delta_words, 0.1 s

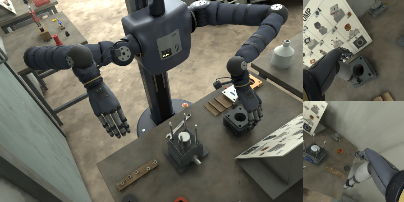R -200 559 444, 0 100 0, 52 0 -85, 96, tips 15 -12 123, 21 106 124, 4 106 125, -13 107 122, -28 104 102. L 254 797 584, -5 99 9, -47 -10 88, 87, tips 15 4 125, 21 -97 125, 4 -99 125, -13 -98 122, -28 -94 107. Base. Camera 894, -12 74 66, 99 16 0

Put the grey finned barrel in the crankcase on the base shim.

R right 0 L right 5 up 5 near 11 tipaway 5 tipleft 3 close 13t500498499i500512500m500513500r500512500l500510501
